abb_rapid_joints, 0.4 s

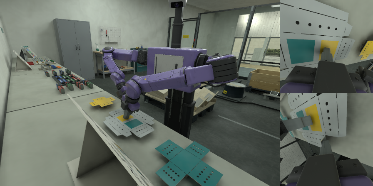R joints 106 69 53 137 -76 -39 75, 356 -97 50, 9 63 -77, -10 -77 -64, 0. L joints 98 24 70 102 -60 -60 79, 442 -40 43, -4 -38 -93, -13 -92 38, 0. Torso joints 743. Base. Camera 883 449 426, -70 -62 -35, -67 74 2
T_ROB_R: MoveAbsJ [106.2,68.9,52.8,136.8,-75.8,-38.8,74.9], vmax, fine, tool0;
T_ROB_R: g_MoveTo 0.0;
T_ROB_L: MoveAbsJ [98.1,24.3,69.6,101.7,-59.7,-60.1,78.9], vmax, fine, tool0;
T_ROB_L: g_MoveTo 0.0;
Set_torso [742.8];
Set_base [0.0,0.0,0.0];

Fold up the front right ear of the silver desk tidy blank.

T_ROB_R: MoveAbsJ [106.1,68.3,53.3,136.4,-75.5,-37.9,74.6], vmax, fine, tool0;
T_ROB_L: MoveAbsJ [97.0,23.8,69.0,101.0,-60.4,-59.5,78.4], vmax, fine, tool0;
